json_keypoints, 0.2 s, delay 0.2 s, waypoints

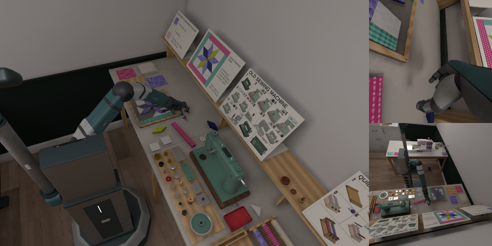R 246 -659 80, -32 -39 -86, 77 -64 0, 34, tips 15 13 125, 16 80 125, 6 44 74. Base. Camera -725 -145 1247, 59 -30 -75, -39 -92 7
{"arm": {"points": [284.4, -613.0, 183.6, 224.9, -642.2, 79.9, 266.9, -676.7, 79.7], "thumb": [15.4, 12.7, 124.6], "index": [15.6, 80.3, 125.1], "middle": [6.4, 43.6, 73.9]}, "base": [0.0, 0.0, 0.000]}

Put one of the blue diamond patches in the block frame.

{"arm": {"points": [235.3, -674.0, 170.0, 175.2, -702.8, 66.6, 216.6, -737.7, 66.4], "thumb": [15.5, 12.7, 124.6], "index": [15.7, 80.3, 125.1], "middle": [6.4, 43.5, 74.0]}, "base": [0.1, 0.0, 0.000]}
